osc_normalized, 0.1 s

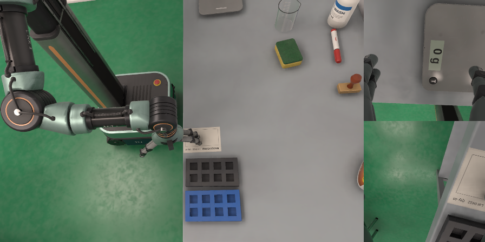R 361 -522 863, -10 -3 -99, 96 26 -11, 126, tips 0 -91 134, 12 91 135, -12 91 135. L 544 237 916, 0 0 -100, 0 -100 0, 126, tips 0 75 145, 12 -74 147, -12 -74 147. Camera 522 -800 1682, -14 41 -90, 99 0 -15

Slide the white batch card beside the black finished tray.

[0.000, 0.000, 0.000, 0.000, 0.000, 0.000, -1.00, 0.000, 0.000, 0.000, 0.000, 0.000, 0.000, 0.000, -0.007, 0.006, 0.000, 0.000, 0.000, 0.000, 0.000, 0.000, -1.00, 0.000, 0.000, 0.000, 0.000, 0.000, 0.000, 0.000, 0.000, 0.000]
